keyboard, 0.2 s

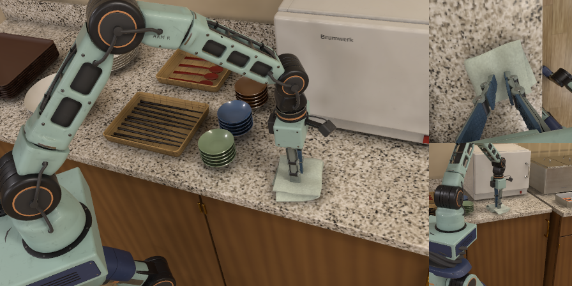R 53 875 785, 1 100 0, -31 0 -95, 19. Camera 1734, -11 69 72, 99 16 0

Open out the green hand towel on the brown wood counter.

> a25 w8 e4
